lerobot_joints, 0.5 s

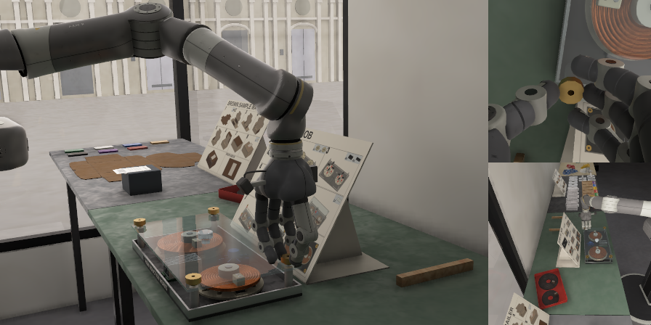R joints 0 77 -66 86 52 80 167, 543 -392 936, 0 -1 -100, -1 100 -1, 22, tips 0 -22 176, 30 10 175, 0 23 179, -30 10 175. Torso joints 895. Base. Camera -5 -1200 1292, 49 85 -19, 86 -50 -4
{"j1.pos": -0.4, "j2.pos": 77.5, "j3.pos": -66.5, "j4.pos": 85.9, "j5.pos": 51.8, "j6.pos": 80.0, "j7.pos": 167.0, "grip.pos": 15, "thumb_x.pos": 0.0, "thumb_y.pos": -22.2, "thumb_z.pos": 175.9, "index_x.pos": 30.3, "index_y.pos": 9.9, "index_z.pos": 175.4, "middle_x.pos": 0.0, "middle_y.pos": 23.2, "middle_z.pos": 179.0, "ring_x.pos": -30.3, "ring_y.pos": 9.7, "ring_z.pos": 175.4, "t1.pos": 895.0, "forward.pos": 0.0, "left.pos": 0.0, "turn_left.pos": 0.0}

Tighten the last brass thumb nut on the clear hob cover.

{"j1.pos": 0.4, "j2.pos": 75.5, "j3.pos": -64.1, "j4.pos": 86.1, "j5.pos": 50.2, "j6.pos": 77.5, "j7.pos": 155.6, "grip.pos": 23, "thumb_x.pos": 0.0, "thumb_y.pos": -30.8, "thumb_z.pos": 175.7, "index_x.pos": 30.3, "index_y.pos": 23.5, "index_z.pos": 177.3, "middle_x.pos": 0.0, "middle_y.pos": 27.2, "middle_z.pos": 179.0, "ring_x.pos": -30.3, "ring_y.pos": 23.9, "ring_z.pos": 177.3, "t1.pos": 895.0, "forward.pos": 0.1, "left.pos": 0.0, "turn_left.pos": 0.0}
